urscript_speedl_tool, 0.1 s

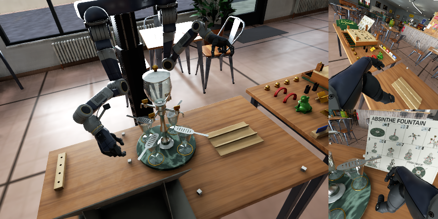R -243 655 591, 51 84 18, 34 -1 -94, 25, tips 16 19 107, 16 75 108, 6 43 74, -10 40 66, -21 39 60. L 276 452 1051, -3 58 -82, -100 0 4, 85, tips 15 4 124, 24 -96 126, 7 -96 125, -10 -40 66, -21 -39 59. Base. Camera 765, -6 61 79, 99 10 0

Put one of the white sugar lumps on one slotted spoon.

speedl(in_tool([-0.090, -0.037, 0.115, -0.20, 0.16, 0.28]), a=5) # right
rq_move(188) # right
set_thumb([0.000, 0.000, 0.000]) # right
set_index([0.000, 0.000, 0.000]) # right
set_middle([0.000, 0.000, 0.000]) # right
set_ring([0.000, 0.000, 0.000]) # right
set_little([0.000, 0.000, 0.000]) # right
speedl(in_tool([0.000, 0.000, 0.000, 0.00, 0.00, 0.00]), a=5) # left
rq_move(31) # left
set_thumb([0.000, 0.000, 0.000]) # left
set_index([0.000, 0.000, 0.000]) # left
set_middle([0.000, 0.000, 0.000]) # left
set_ring([0.000, 0.000, 0.000]) # left
set_little([0.000, 0.000, 0.000]) # left
set_base([0.000, 0.000, 0.00])
